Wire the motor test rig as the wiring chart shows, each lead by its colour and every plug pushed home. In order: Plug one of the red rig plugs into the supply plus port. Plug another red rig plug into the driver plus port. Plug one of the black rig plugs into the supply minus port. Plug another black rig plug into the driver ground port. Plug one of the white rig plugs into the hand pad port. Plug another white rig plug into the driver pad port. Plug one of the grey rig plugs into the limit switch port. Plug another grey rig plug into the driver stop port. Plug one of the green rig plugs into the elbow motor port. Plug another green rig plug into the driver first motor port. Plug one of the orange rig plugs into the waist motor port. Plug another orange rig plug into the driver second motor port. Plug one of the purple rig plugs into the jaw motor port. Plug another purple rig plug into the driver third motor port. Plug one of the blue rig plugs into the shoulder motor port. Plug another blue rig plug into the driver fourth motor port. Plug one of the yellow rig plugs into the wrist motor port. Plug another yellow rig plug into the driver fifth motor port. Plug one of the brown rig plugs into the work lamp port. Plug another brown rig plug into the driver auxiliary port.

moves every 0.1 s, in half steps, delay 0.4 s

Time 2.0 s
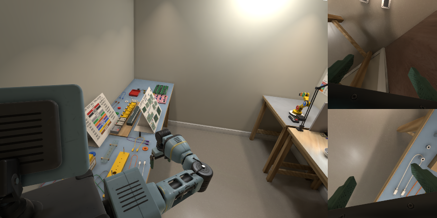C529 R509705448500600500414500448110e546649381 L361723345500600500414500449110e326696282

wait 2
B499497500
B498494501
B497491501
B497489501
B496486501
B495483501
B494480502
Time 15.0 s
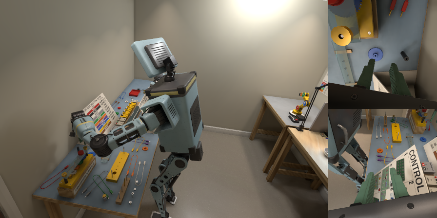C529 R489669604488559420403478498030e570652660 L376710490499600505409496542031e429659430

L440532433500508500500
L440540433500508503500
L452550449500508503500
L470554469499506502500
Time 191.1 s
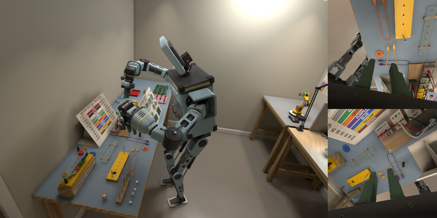C529 R436660570488596476548527584021e459616657 L463676482511596525412498547030e523642432

hold
L497512493497496500500
L495526487494492501500
L490548476492488501500
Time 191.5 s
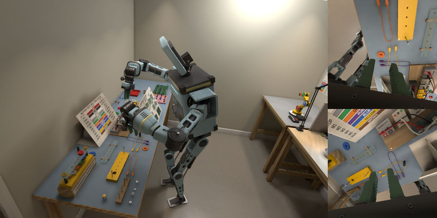C529 R435660569488596476547527584021e459616657 L463676481511596525412498547030e523642432

L485564465490484503500
L482582456488478504500
L480592452484474506500
L480596449482474505500
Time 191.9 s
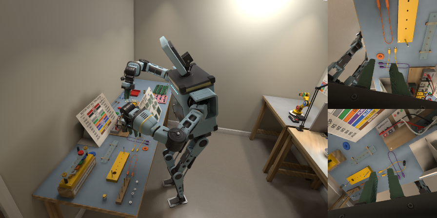C529 R436660569488596476547527584021e459616657 L463680479510597523410499543030e524644431

L480596449482474505500
L481596455483476503500
L483596461485478504500e498526510
L485588472488484504500
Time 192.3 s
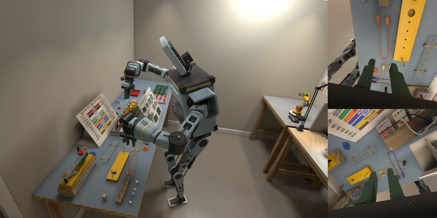C529 R436660569488596476547527584021e459616657 L459698470504599514404500528030e527650431

L490574483492490504500
L496556495496494502500
L498536499
L499518502
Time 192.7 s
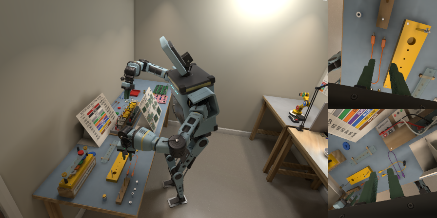C529 R436660569488596476547527584021e459616657 L455719461501600503401501511030e526656433

hold
L500500500
hold
L501502498500500500497
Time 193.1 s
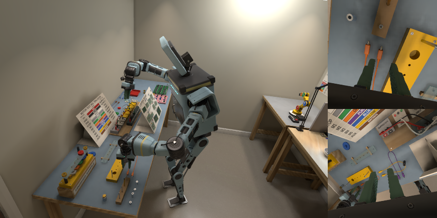C529 R436660569488596476547527584021e459616657 L454730459500600500400500507030e526660435

L502512497
L504524491499498502500
L506540487
L507550483
L506548487498500499500
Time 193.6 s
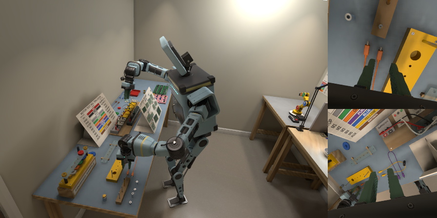C529 R436660569488596476547527584021e459616657 L454730459500600500400500507027e526660435

L503538492
L500524497
L500516500500500500473
hold
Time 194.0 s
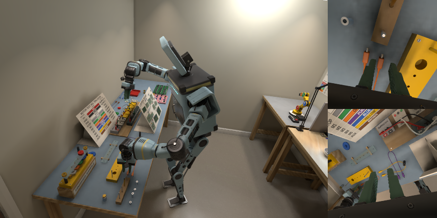C529 R436660569488596476547527584021e459616657 L456739456500600500400500506027e527664436

hold
hold
R500500500500500500509 L500498500
R501496496499498504500 L500484500
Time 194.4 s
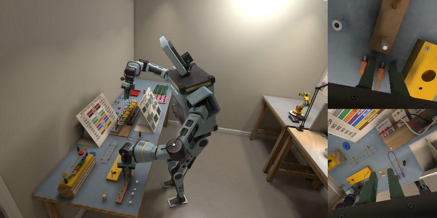C529 R436660569488596476547527584021e459616657 L456744456500600499400500506018e527666438

R501490488499494509500 L500464500
R501482481497490515500 L500438500502500501500
R503476475496486519500 L500416500500500503500e510460475
R504470466497482525500 L497396493501502508500
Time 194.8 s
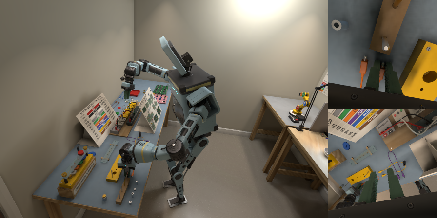C529 R436660569488596476547527584029e459616657 L456744456500600499400500506011e527665437

R506466457496480529500 L499386487504504515500
R506464453494478530500 L498384479506508526500
R509464453494476530500 L497384473509510536500
R509464453495476531500 L496382470510512541500
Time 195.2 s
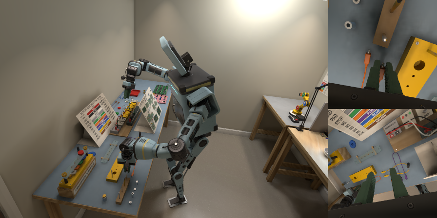C529 R436655565478594472536534587030e458613655 L456729456498600499400498506011e530657432

R509462450495476531500 L496384470509512543500
R508462447495476531500e497478473 L495382469509512543500
R510462448495476531500 L496380468509514543500
R511462449495478531500 L496380468508514545500
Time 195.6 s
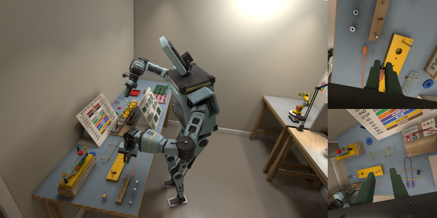C529 R437648555463586464512543590030e457610650 L455703451476597505404476512011e544648423

R511462449494478530500 L498382472511512544500e569458490
R511462449494476530500 L497384480511512544500
R510462451495476531500 L495388494510512541500
R510464451495476531500 L489402522509512536500
